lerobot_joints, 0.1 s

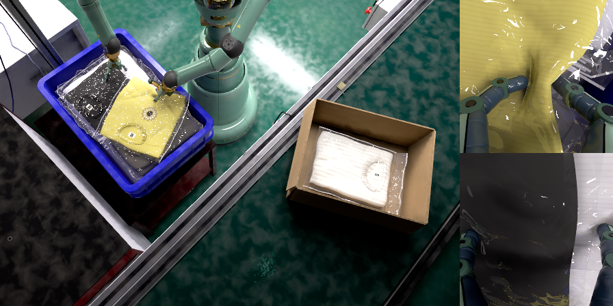R joints 61 90 -123 104 36 -28 -79, 181 -434 207, 15 -15 -98, -67 71 -21, 83, tips 0 -49 96, 0 49 97. L joints 59 -22 -107 47 81 -40 47, 290 -255 220, -7 -48 -88, -93 36 -12, 17, tips 0 17 95, 0 -11 94. Torso joints 384. Camera 974 -11 1486, -33 4 -94, 2 100 4
{"right_j1.pos": 61.2, "right_j2.pos": 89.8, "right_j3.pos": -122.6, "right_j4.pos": 103.6, "right_j5.pos": 35.8, "right_j6.pos": -27.5, "right_j7.pos": -79.1, "right_grip.pos": 100, "right_thumb_x.pos": 0.0, "right_thumb_y.pos": -48.9, "right_thumb_z.pos": 96.4, "right_index_x.pos": 0.0, "right_index_y.pos": 49.0, "right_index_z.pos": 96.9, "left_j1.pos": 58.7, "left_j2.pos": -21.6, "left_j3.pos": -107.4, "left_j4.pos": 46.7, "left_j5.pos": 80.9, "left_j6.pos": -39.9, "left_j7.pos": 46.7, "left_grip.pos": 20, "left_thumb_x.pos": 0.0, "left_thumb_y.pos": 16.6, "left_thumb_z.pos": 94.9, "left_index_x.pos": 0.0, "left_index_y.pos": -11.0, "left_index_z.pos": 93.7, "t1.pos": 383.8}

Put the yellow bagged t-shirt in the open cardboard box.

{"right_j1.pos": 61.2, "right_j2.pos": 89.8, "right_j3.pos": -122.6, "right_j4.pos": 103.5, "right_j5.pos": 35.7, "right_j6.pos": -27.5, "right_j7.pos": -79.1, "right_grip.pos": 86, "right_thumb_x.pos": 0.0, "right_thumb_y.pos": -46.4, "right_thumb_z.pos": 97.4, "right_index_x.pos": 0.0, "right_index_y.pos": 46.9, "right_index_z.pos": 98.4, "left_j1.pos": 58.6, "left_j2.pos": -21.6, "left_j3.pos": -107.3, "left_j4.pos": 46.6, "left_j5.pos": 81.1, "left_j6.pos": -40.1, "left_j7.pos": 46.6, "left_grip.pos": 0, "left_thumb_x.pos": 0.0, "left_thumb_y.pos": 6.9, "left_thumb_z.pos": 91.9, "left_index_x.pos": 0.0, "left_index_y.pos": 5.7, "left_index_z.pos": 88.3, "t1.pos": 383.7}
